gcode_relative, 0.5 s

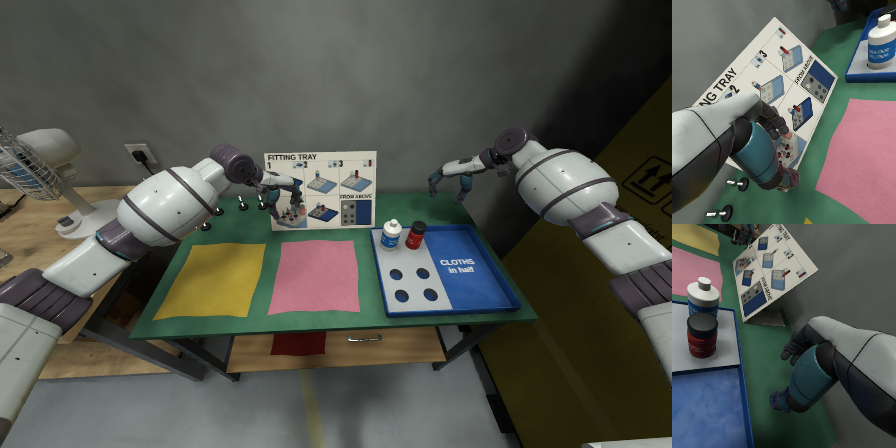R 794 -437 159, 0 1 -100, 61 79 0, 61, tips 21 17 153, 30 99 155, 6 99 155. L 758 145 155, 0 0 -100, -77 64 0, 67, tips 21 -14 153, 34 -102 155, 10 -102 154. Base. Head -3 46. Camera 163 -4 679, 70 -3 -72, -5 -100 0

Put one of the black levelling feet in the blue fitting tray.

T1 G91 G1 X0.0 Y0.0 Z0.0 A0.0 B0.0 C0.0 S61.0
T2 G91 G1 X21.7 Y115.2 Z-14.4 A0.4 B-0.5 C-2.0 S66.9
